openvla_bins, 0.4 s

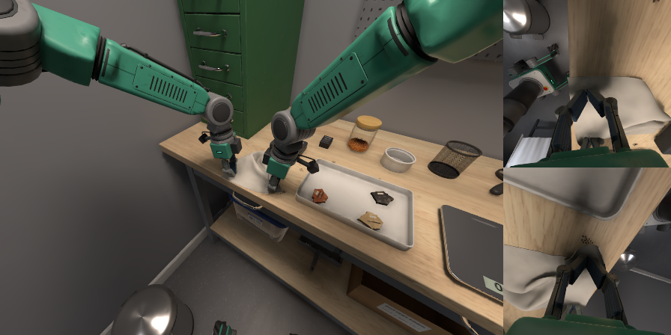R 65 60 545, -12 70 71, -44 60 -67, 4. L -63 17 594, 14 76 63, 30 -64 71, 3. Base. Head 8 42. Camera 421, 0 -75 -67

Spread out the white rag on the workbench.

118 138 118 128 170 165 15 116 129 127 128 137 137 15 128 128 128 128 128
